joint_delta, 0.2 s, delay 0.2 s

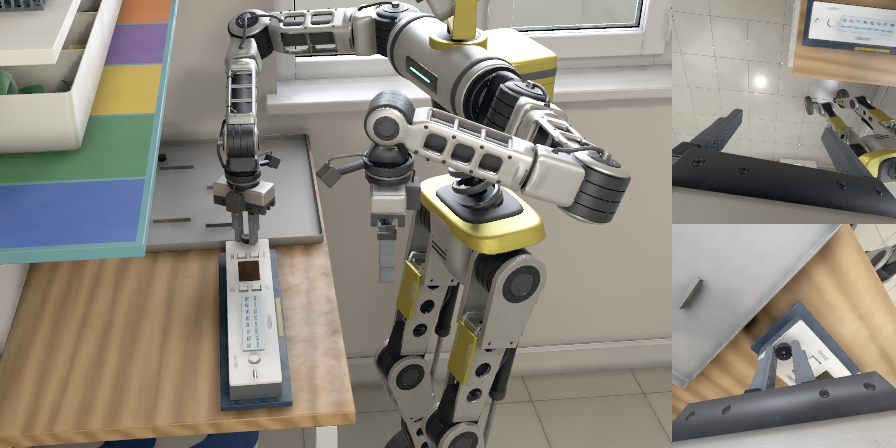R joints 85 37 -111 105 80 -69 -152, 406 -148 64, 0 -1 -100, -68 74 -1, 21. L joints 111 80 -90 111 -79 108 -172, 358 380 319, 0 0 -100, -42 -91 0, 110. Torso joints 477. Base. Camera 894 1469 1075, -33 -80 -51, -92 39 -1

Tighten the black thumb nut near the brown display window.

R470505532497481483905495 L497502498501498496499500 T502 B500500500
